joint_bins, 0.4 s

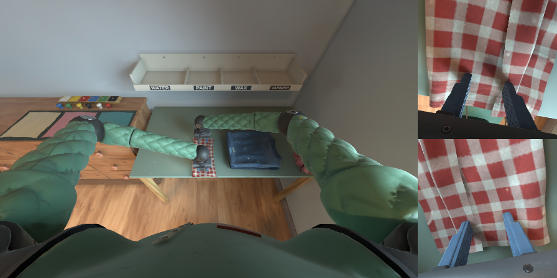R joints 65 16 -101 77 69 -68 -113, 767 47 775, 0 -1 -100, 0 100 -1, 44. L joints 65 31 -112 110 54 -66 91, 537 38 775, 1 -2 -100, 0 -100 2, 43. Torso joints 870. Base. Head 0 52. Camera 141 2 1621, 61 0 -79, 0 -100 0

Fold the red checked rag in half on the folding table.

129 129 129 130 128 126 129 94 129 129 129 129 129 127 128 94 128 128 128 128 128 128
